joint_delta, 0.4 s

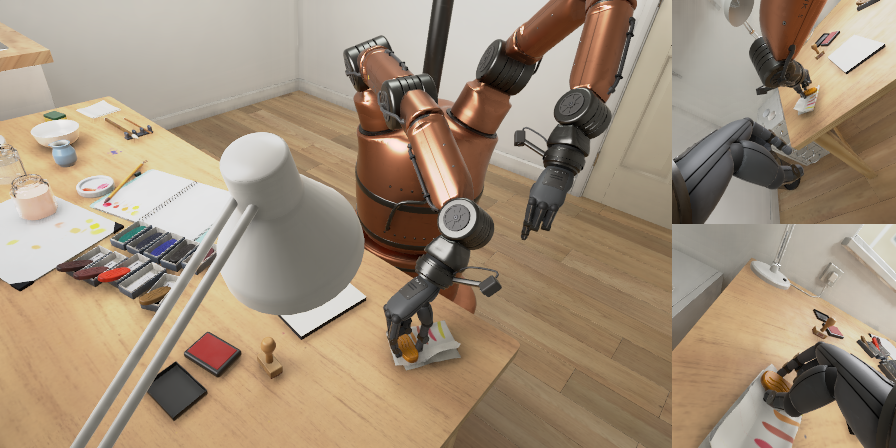R joints -10 83 -11 34 126 -56 -67, 726 -149 19, 27 9 -96, 30 -95 0, 13, tips 13 22 104, 13 57 105, 5 38 55, -8 35 48. L joints -5 35 0 104 22 7 -52, 558 71 134, 4 -8 -100, -86 50 -8, 9, tips 12 -24 105, 13 -55 106, 5 -36 62, -8 -34 55. Torso joints 23. Camera 1192 -293 594, -81 3 -58, 2 100 3

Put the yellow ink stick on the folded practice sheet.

R500500500500500500500510t500493500i500507500m500499507r500499506 L500500500500500500500499t500500500i500501499m500500500r500500500
